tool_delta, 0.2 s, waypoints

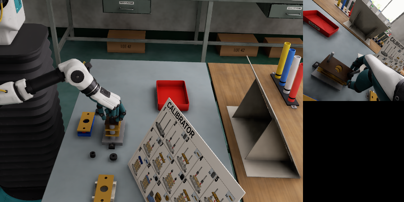R -130 760 948, 0 100 1, 100 0 -2, 35, tips 15 21 124, 24 72 125, 6 72 125, -10 40 66, -21 39 60. Base. Camera 1683, 2 58 81, 100 -3 0

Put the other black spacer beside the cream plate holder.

R500501506500500500501t500500500i500500500r500501500l500500500
